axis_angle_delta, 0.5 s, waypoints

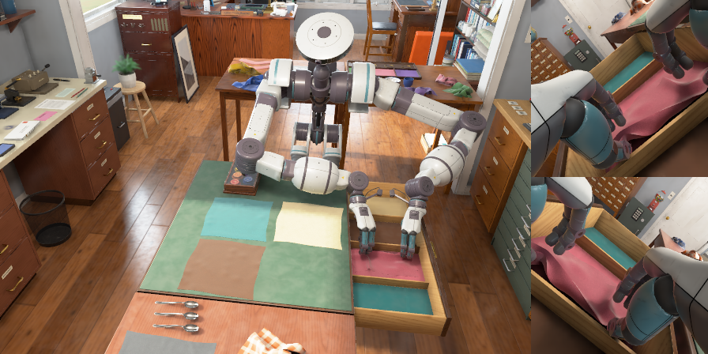R 737 217 732, 25 0 -97, 95 19 25, 27, tips 21 34 153, 30 82 154, 6 82 155. L 734 375 733, 26 0 -97, -95 17 -26, 26, tips 21 -35 153, 29 -81 154, 6 -82 155. Base. Camera 1984 13 1849, -83 -12 -55, -14 99 0

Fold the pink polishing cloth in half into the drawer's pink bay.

right position: -0.2 0.2 0.4; gripper: 2.7; thumb: 0.1 0.0 0.0; index: 0.0 -0.1 0.0; middle: 0.0 0.0 0.0
left position: -0.2 0.0 0.4; gripper: 2.7; thumb: 0.0 0.0 0.1; index: 0.0 -0.1 0.0; middle: 0.0 0.0 0.0
base: 0.0 0.0 0.0
